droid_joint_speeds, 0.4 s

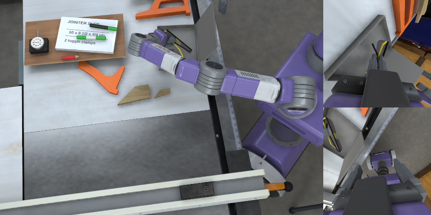R joints -32 30 2 85 -18 77 39, 429 12 203, 0 0 -100, 0 -100 0, 94. L joints 31 58 33 53 -4 86 -13, 553 215 59, -12 -70 -70, -5 -70 71, 8. Torso joints 170. Camera -9 953 1588, 25 -29 -92, -79 -61 -2

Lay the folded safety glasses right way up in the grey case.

[0.00, 0.00, 0.00, 0.00, 0.00, 0.00, 0.00, 0.00, 0.00, 0.03, 0.00, -0.01, 0.00, 0.00, -0.01, 0.95, 0.000]
